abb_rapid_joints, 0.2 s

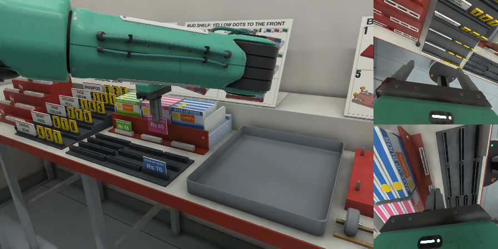R joints 70 53 -77 111 -103 91 -21, 539 -261 925, 0 0 -100, -97 23 0, 2. L joints 76 45 -57 107 87 -115 58, 558 249 1101, 0 0 -100, 0 -100 0, 110. Torso joints 657. Base. Camera -194 -627 1226, 87 32 -38, 33 -94 -5
T_ROB_R: MoveAbsJ [69.6,53.1,-76.9,110.9,-102.8,90.7,-20.7], vmax, fine, tool0;
T_ROB_R: g_MoveTo 1.7;
T_ROB_L: MoveAbsJ [76.3,45.5,-57.2,106.7,86.9,-114.6,57.8], vmax, fine, tool0;
T_ROB_L: g_MoveTo 110.0;
Set_torso [657.2];
Set_base [0.0,0.0,0.0];

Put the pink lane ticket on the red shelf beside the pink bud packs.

T_ROB_R: MoveAbsJ [70.6,47.5,-77.0,106.5,-103.5,91.5,-19.7], vmax, fine, tool0;
T_ROB_R: g_MoveTo 0.4;
T_ROB_L: MoveAbsJ [76.3,45.5,-57.1,106.9,86.9,-114.6,57.9], vmax, fine, tool0;
Set_base [0.0,0.1,0.0];
